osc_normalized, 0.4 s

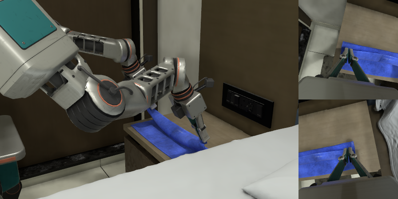R 770 -237 89, 46 1 -89, 3 -100 0, 2. L 762 92 90, 46 1 -89, 2 -100 0, 2. Camera 140 -1033 588, 45 82 -35, 88 -48 -1

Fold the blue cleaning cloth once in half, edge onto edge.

[-0.115, 0.002, -0.229, 0.000, 0.000, 0.000, 0.94, -0.112, 0.002, -0.226, 0.000, 0.000, 0.000, 1.00]
